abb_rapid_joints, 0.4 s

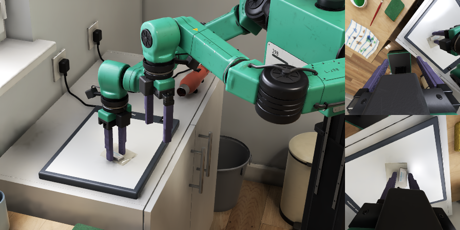R joints 37 46 -46 99 56 -95 -71, 478 -254 42, 0 0 -100, 95 32 0, 32. L joints 88 4 -82 87 87 -98 83, 443 -85 204, 0 0 -100, 0 -100 0, 80. Torso joints 780. Camera 969 920 896, -42 -75 -50, -88 47 3
T_ROB_R: MoveAbsJ [36.8,45.5,-45.9,98.6,56.2,-94.9,-71.4], vmax, fine, tool0;
T_ROB_R: g_MoveTo 31.9;
T_ROB_L: MoveAbsJ [87.9,3.5,-82.0,86.9,87.5,-97.8,83.1], vmax, fine, tool0;
T_ROB_L: g_MoveTo 80.0;
Set_torso [779.9];

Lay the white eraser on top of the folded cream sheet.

T_ROB_R: MoveAbsJ [36.4,50.8,-40.8,110.6,61.7,-102.2,-66.3], vmax, fine, tool0;
T_ROB_R: g_MoveTo 67.9;
T_ROB_L: MoveAbsJ [88.0,3.6,-82.0,87.1,87.5,-97.8,83.2], vmax, fine, tool0;
